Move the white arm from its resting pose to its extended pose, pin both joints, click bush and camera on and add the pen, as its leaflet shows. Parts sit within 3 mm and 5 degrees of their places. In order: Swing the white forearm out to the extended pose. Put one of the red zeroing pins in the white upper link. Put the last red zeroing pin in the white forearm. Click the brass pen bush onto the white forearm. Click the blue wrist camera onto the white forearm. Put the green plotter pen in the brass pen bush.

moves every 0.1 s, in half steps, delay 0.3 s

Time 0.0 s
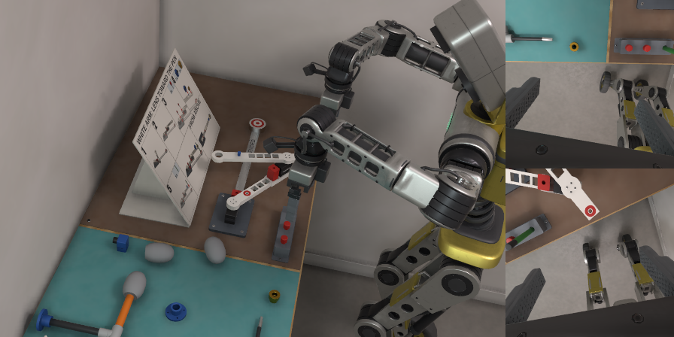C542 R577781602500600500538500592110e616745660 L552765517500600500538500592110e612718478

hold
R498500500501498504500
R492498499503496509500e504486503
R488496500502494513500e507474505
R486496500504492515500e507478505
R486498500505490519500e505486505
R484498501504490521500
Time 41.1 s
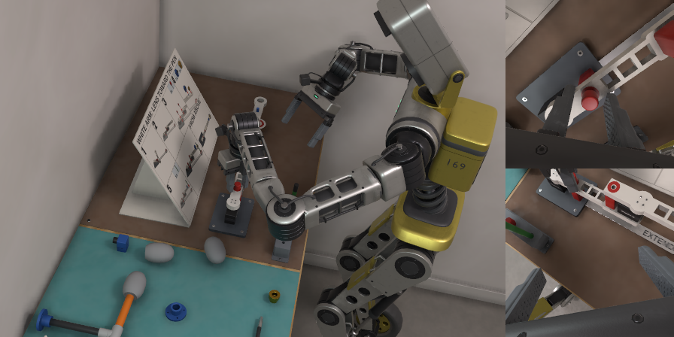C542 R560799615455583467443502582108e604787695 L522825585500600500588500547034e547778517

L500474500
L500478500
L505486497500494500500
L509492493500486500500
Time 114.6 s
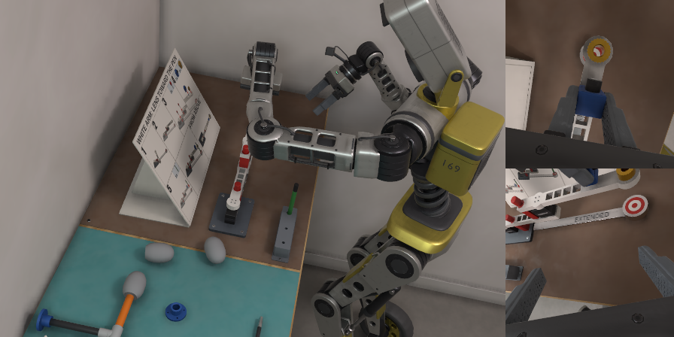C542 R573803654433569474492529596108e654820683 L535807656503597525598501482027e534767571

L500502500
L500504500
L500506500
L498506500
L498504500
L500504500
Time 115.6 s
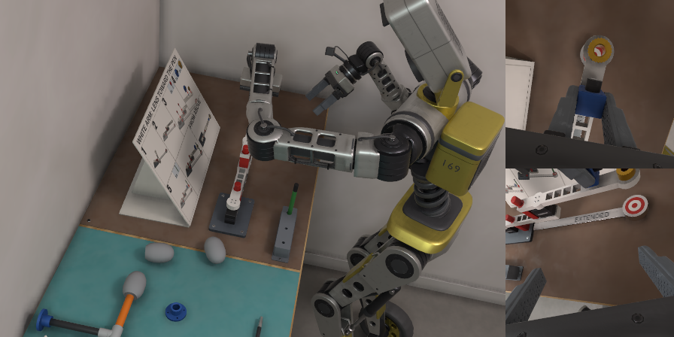C542 R573803654433569474492529596108e654820683 L535809656503597525598501482027e534768571

hold
hold
hold
L500500500
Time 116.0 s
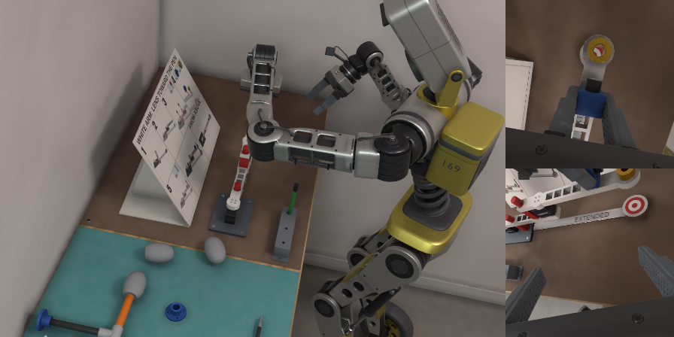C542 R573803654433569474492529596108e654820683 L535810656503597525598501482027e534769571

L500502500
L500504500
L500504500
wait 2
L500502500
L500504500
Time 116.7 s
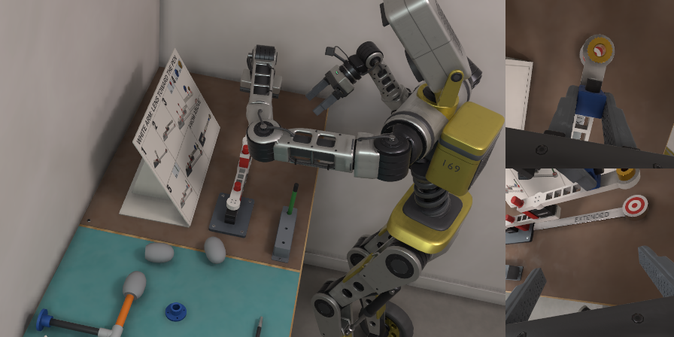C542 R573803654433569474492529596108e654820683 L535810656503597525598501482027e535769571

hold
L500504500
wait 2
L500504502
L498506502
L498508502
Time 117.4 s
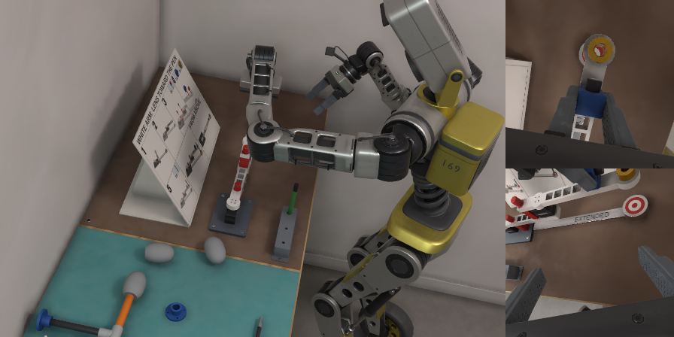C542 R573803654433569474492528596108e654820683 L535810656504597525598500482027e535769571

L500510500
L500510500
hold
hold
L498512500
L498514500
L498516500
hold
L498518500
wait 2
L500520500
L500522500
L500524500
hold
L498526500
hold
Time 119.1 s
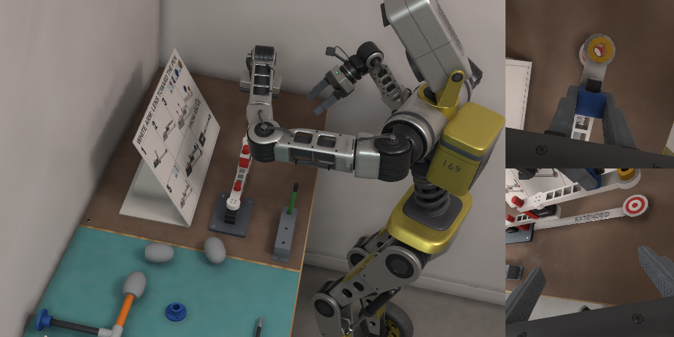C542 R573803653433569474492528596108e654820683 L535810656504597525598500482027e535769571

hold
L498524500
L500520500
L500518500
L500514500
L498512500
L498508500
L498506500
L500502500
hold
L500500500
hold
L500498502
hold
L498498500
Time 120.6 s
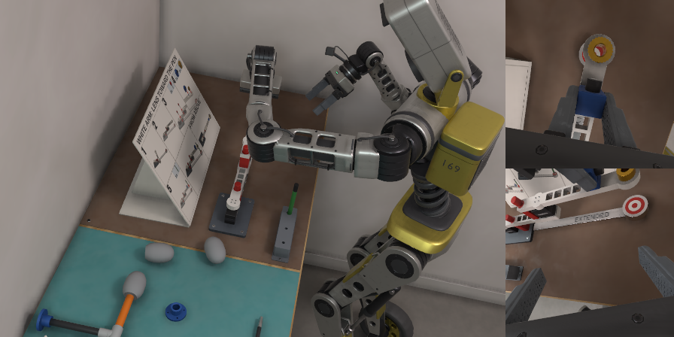C542 R573803654433569474492529596108e654820683 L535810656504597525598500482027e535769571

hold
hold
hold
hold
hold
L500500500
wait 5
L500500498
hold
L500500500500500502506
hold
L500500500500500502490
hold
L500500500500500502515
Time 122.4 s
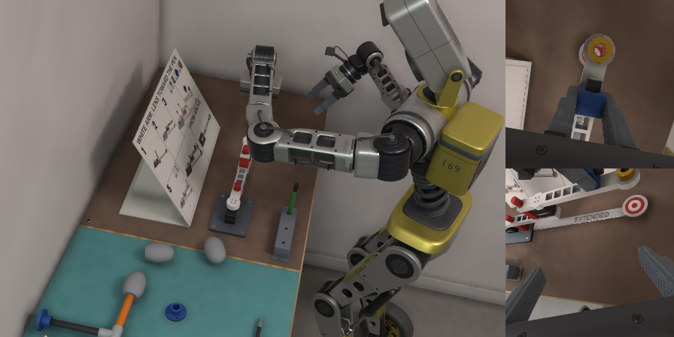C542 R573803654433569474492529596108e654820683 L535810656504597525598500482027e535769571

L500500500500500502503
L500500500500500500495
hold
hold
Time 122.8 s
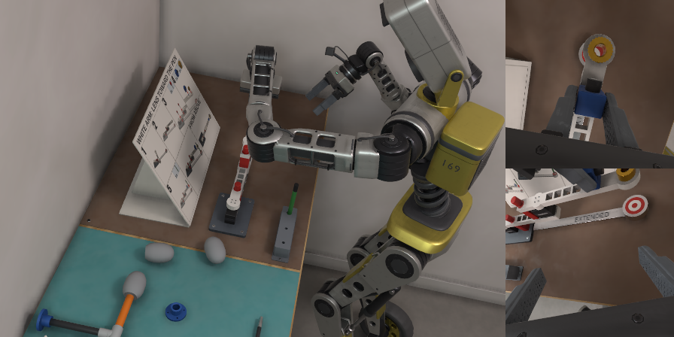C542 R573803654433569474492529596108e654820683 L535810656504597525598500482042e535769571

hold
L500500500500500502507
hold
L500500500
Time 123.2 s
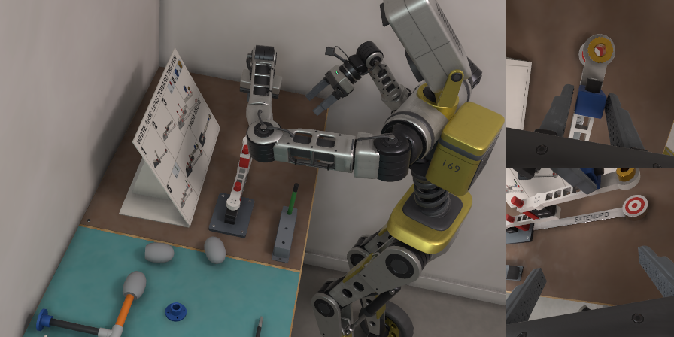C542 R573803654433569474492529596108e654820683 L535810656504597525598500482037e535769571

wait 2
L500492500
L500480500e498484500
L500470500
L500468498
